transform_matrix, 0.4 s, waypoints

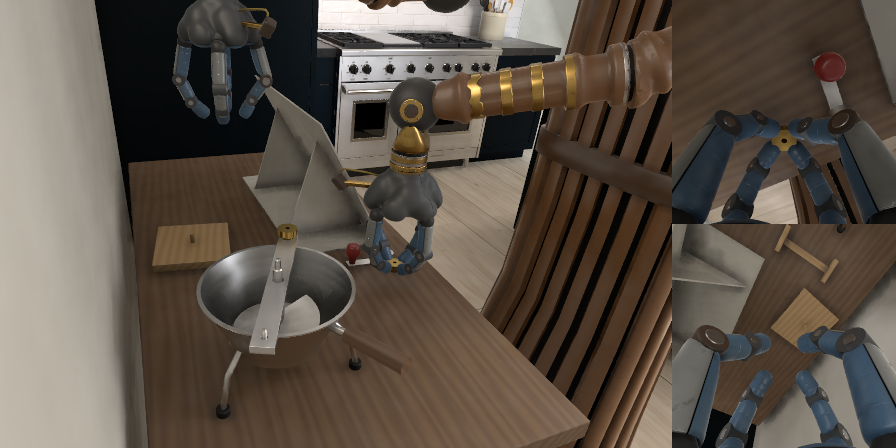R 620 -303 278, 0 0 -100, 95 -32 0, 50, tips 0 -35 179, 34 0 179, 0 35 179, -34 0 179. L 389 -61 47, 0 0 -100, 17 -98 0, 21, tips 0 21 176, 20 0 175, 0 -20 175, -20 0 175. Camera 841 540 508, -42 -78 -47, -89 45 6
right matrix: 0.320 0.947 -0.004 0.620 0.947 -0.320 0.003 -0.303 0.002 -0.004 -1.000 0.278; gripper: 0.050; thumb: 0.000 -0.035 0.179; index: 0.034 0.000 0.179; middle: 0.000 0.035 0.179; ring: -0.034 0.000 0.179
left matrix: 0.985 0.173 -0.001 0.389 0.173 -0.985 0.000 -0.061 -0.001 0.000 -1.000 0.047; gripper: 0.021; thumb: 0.000 0.021 0.176; index: 0.020 0.000 0.175; middle: 0.000 -0.020 0.175; ring: -0.020 0.000 0.175

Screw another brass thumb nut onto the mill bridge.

right matrix: 0.320 0.947 -0.003 0.620 0.947 -0.320 0.001 -0.303 0.000 -0.004 -1.000 0.278; thumb: 0.000 -0.036 0.179; middle: 0.000 0.034 0.179
left matrix: 0.912 0.411 0.002 0.459 0.411 -0.912 -0.004 -0.011 0.000 0.004 -1.000 0.174; gripper: 0.006; thumb: 0.000 0.004 0.167; index: -0.003 0.000 0.161; middle: 0.000 0.004 0.161; ring: 0.003 0.000 0.161
